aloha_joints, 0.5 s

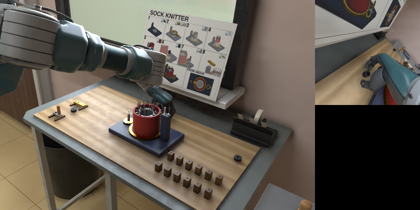R joints 66 19 -93 55 -136 89 -55, 637 -182 28, -1 0 -100, 20 -98 0, 39, tips 15 19 125, 24 73 125, 6 73 126, -10 40 66, -21 39 60. Torso joints 811. Base. Camera -298 -619 636, 79 39 -48, 46 -89 4
[1.149, 0.327, -1.622, 0.967, -2.368, 1.547, -0.963, 0.41, 0.015, 0.019, 0.125, 0.024, 0.073, 0.125, 0.006, 0.073, 0.126, -0.010, 0.040, 0.066, -0.021, 0.039, 0.060, 0.811, 0.000, 0.000, 0.000]

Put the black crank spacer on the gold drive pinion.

[1.150, 0.327, -1.622, 0.968, -2.368, 1.547, -0.963, 0.24, 0.015, 0.028, 0.124, 0.024, 0.064, 0.125, 0.006, 0.065, 0.125, -0.010, 0.040, 0.066, -0.021, 0.039, 0.060, 0.811, 0.000, 0.000, 0.000]
